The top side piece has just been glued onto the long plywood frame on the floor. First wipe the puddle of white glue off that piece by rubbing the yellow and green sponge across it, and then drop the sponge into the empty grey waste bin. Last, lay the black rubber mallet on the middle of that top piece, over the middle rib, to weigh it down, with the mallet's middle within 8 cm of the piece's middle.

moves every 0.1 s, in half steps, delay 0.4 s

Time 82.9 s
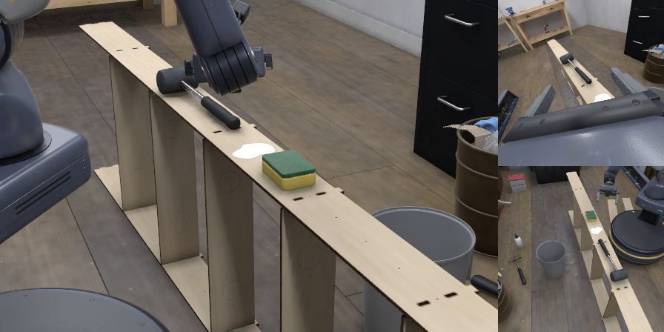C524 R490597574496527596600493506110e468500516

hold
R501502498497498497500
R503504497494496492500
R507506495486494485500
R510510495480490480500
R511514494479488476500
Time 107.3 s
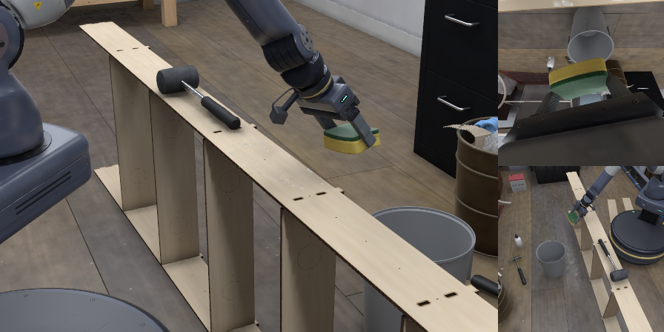C524 R549635583555581522442517580081e474517547

R564526551503494497500
R558530549504494498500
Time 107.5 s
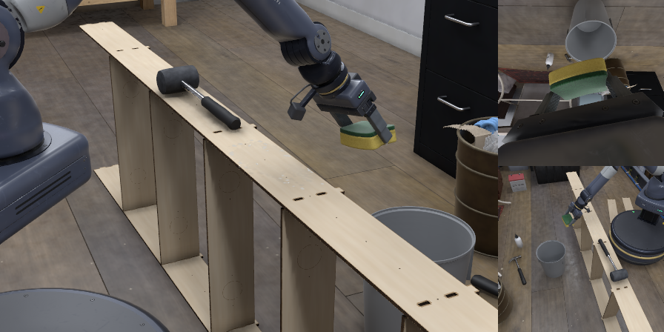C524 R557636589555581521442519579081e476523550

R551532542505492497500
R543534535507492495500
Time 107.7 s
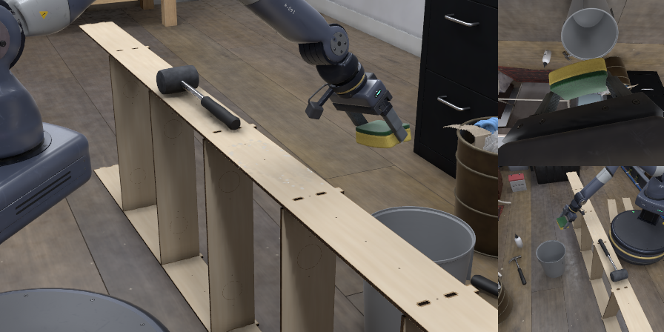C524 R563638594554581521442519579081e479531552

R536528526507494495500
R522520517504496495524
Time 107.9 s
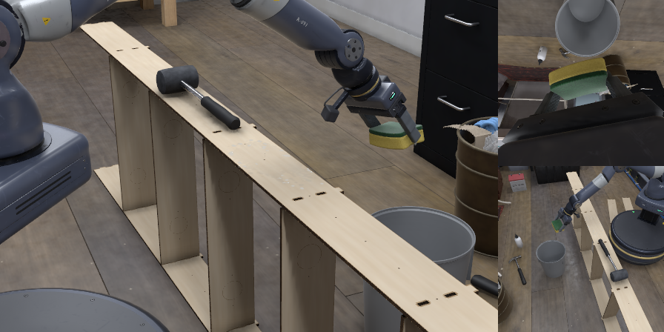C524 R572642601554581523439519577081e481540554

R512510508503498497500
hold
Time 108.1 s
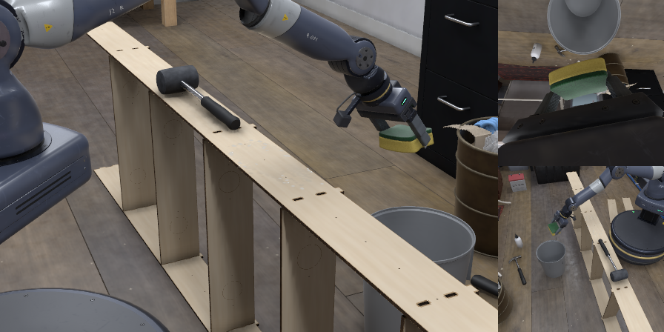C524 R578646605554580526437518576081e483550555

R501498498
hold
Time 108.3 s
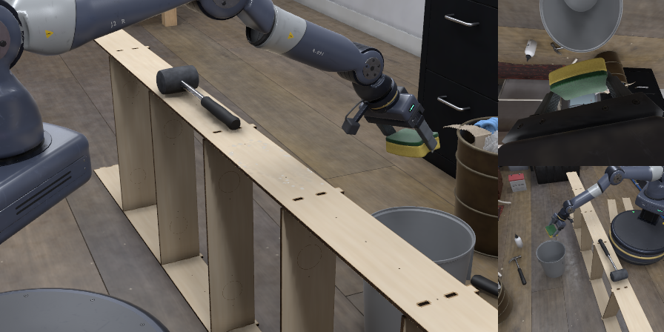C524 R581649608555579529436517575081e485560556

hold
hold
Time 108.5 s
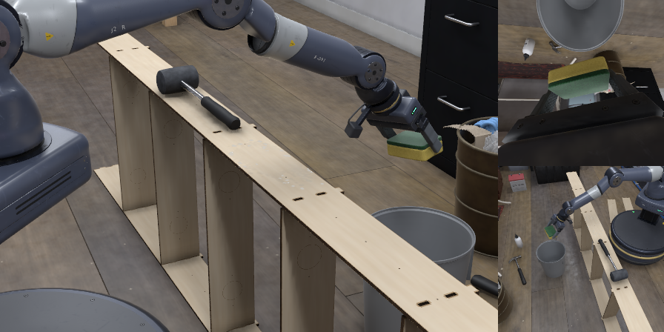C524 R582650609555578530436517575098e485564556

hold
hold
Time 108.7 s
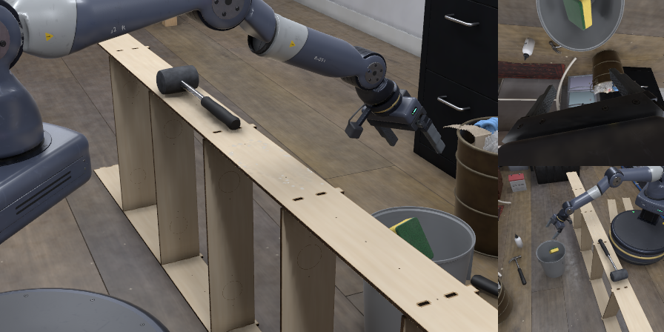C524 R582650609555578530436517575105e485564555

R498496499
hold
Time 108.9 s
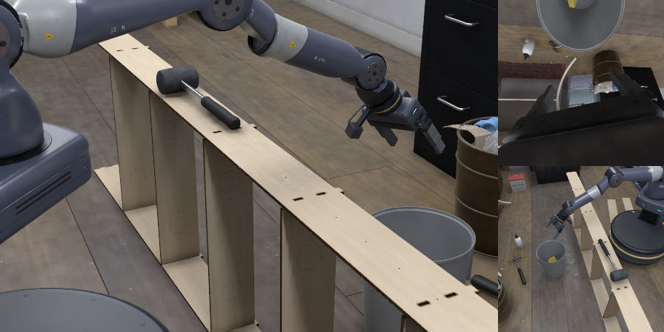C524 R582650609555578530436517575105e485564555

hold
hold
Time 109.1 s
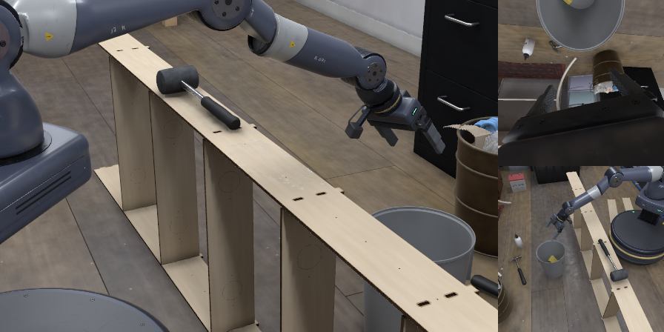C524 R582650609555578530436517575105e485564555

hold
hold
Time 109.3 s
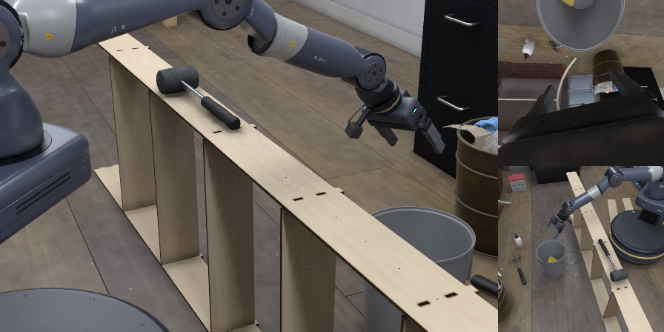C524 R582650609555578530436517575105e485564555

hold
R489488504502504504500
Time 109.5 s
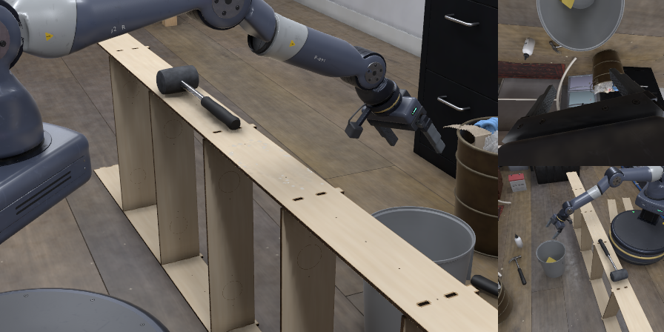C524 R582650609555578530436517575105e485563555

R476480509505508510500
R461468514511512515500
